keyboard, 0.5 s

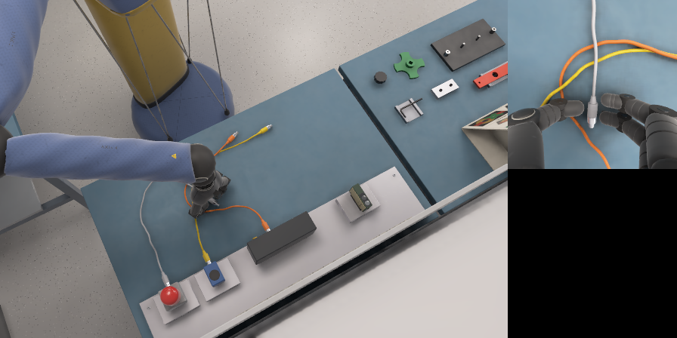R -127 1269 359, 0 100 0, 58 0 82, 24, tips 0 -24 158, 15 22 160, -15 23 160. Camera 1274, 1 94 34, 100 -1 0

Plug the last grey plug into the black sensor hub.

> f2 w1 x15 thumb 0 4 0 index 0 -7 0 middle 0 -7 0
